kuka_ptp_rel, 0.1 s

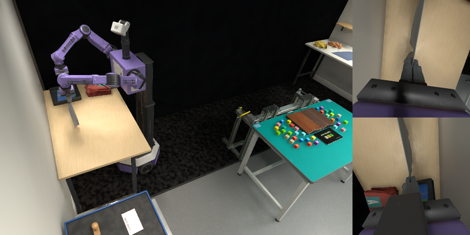R joints 141 29 37 95 -18 -77 -27, 528 -165 1118, 2 14 -99, 99 -12 0, 2. L joints 123 26 57 80 109 86 -82, 560 91 1120, -3 -24 -97, -99 12 0, 6. Torso joints 809. Base. Camera 761 1651 2219, -47 -60 -65, -83 56 8

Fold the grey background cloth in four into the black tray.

R: PTP_REL {A1 0.95, A2 0.73, A3 -0.64, A4 2.70, A5 -1.12, A6 1.61, A7 0.49}
R: GRIP(0.0)
L: PTP_REL {A1 0.10, A2 1.39, A3 -0.18, A4 2.50, A5 -0.07, A6 -0.84, A7 1.21}
L: GRIP(0.0)
